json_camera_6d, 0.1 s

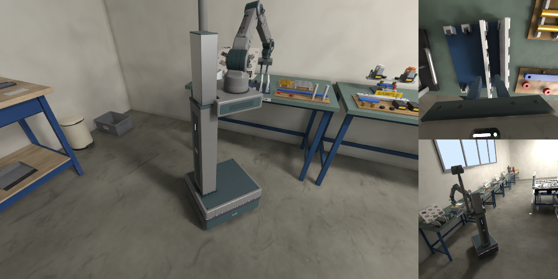R 450 -550 1571, -1 83 56, 97 15 -21, 30. Base. Camera 569, 0 -82 -57
{"arm": {"position": [0.450, -0.550, 1.571], "rotation": [0.253, -0.545, 0.799, 0.967, 0.148, -0.206], "gripper": 0.030}, "base": [0.000, 0.000, 0.000]}

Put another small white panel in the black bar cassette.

{"arm": {"position": [0.449, -0.547, 1.573], "rotation": [0.254, -0.546, 0.798, 0.967, 0.147, -0.206], "gripper": 0.030}, "base": [0.000, 0.000, 0.000]}
